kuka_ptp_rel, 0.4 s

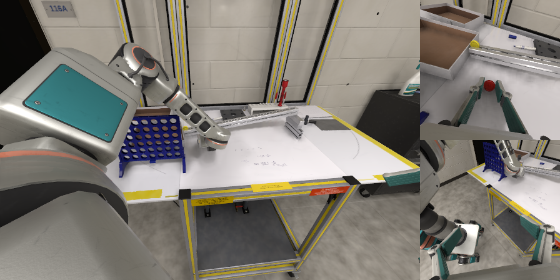R joints 65 37 -37 115 -105 107 -65, 435 -83 1157, -13 74 -66, 97 24 8, 144. L joints -64 145 25 98 -150 80 113, 652 541 928, 45 68 -58, 84 -55 0, 30. Torso joints 304. Camera 113 56 1411, 65 53 -55, 63 -78 0

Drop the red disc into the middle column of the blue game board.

R: PTP_REL {A1 -0.05, A2 0.08, A3 0.10, A4 0.16, A5 0.04, A6 -0.01, A7 0.07}
L: PTP_REL {A1 4.22, A2 -0.81, A3 -0.17, A4 2.12, A5 2.31, A6 0.55, A7 -2.90}
L: GRIP(18.7)
